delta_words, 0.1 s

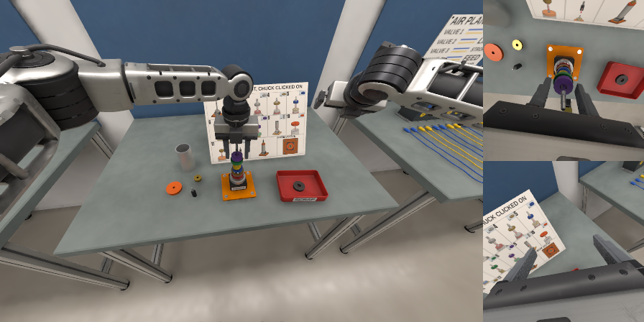R 278 224 427, 23 65 73, 95 0 -30, 110. L -14 341 359, -1 100 -1, 100 1 0, 47. Base. Head 0 46. Camera 509, 0 72 70, 100 0 0

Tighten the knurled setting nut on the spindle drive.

R right 0 open 1 L down 1 ccw 27 E499500
